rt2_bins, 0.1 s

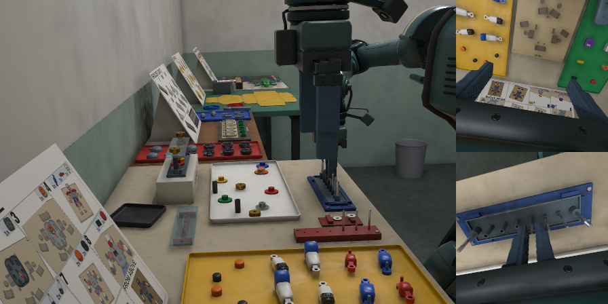R 287 -240 63, 0 0 -100, -3 100 0, 12. L 426 376 305, 0 0 -100, 0 100 0, 110. Base. Camera 514 903 429, 2 -97 -26, -100 -1 -4

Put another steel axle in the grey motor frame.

0 128 128 128 128 128 128 228 128 128 128 128 128 128 0 128 128 128
